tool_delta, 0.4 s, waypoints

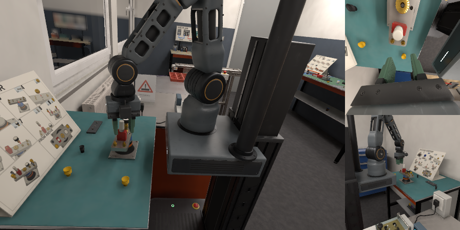R -127 314 514, 0 100 0, 92 0 39, 38. Base. Camera 480, 4 44 90, 99 -10 0

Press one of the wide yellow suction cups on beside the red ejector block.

R419496568500499443500 B500500500
